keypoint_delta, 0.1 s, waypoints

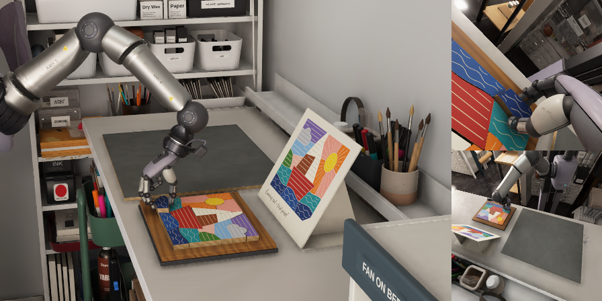R -143 635 1519, 12 99 -1, -97 11 -20, 26, tips 13 19 105, 21 57 106, 5 58 105, -8 37 46. Base. Camera 675, 0 32 95, 100 0 0

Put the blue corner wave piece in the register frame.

R500500499487501497513498503t500501500i500500500m500500500r500500500 B500500500
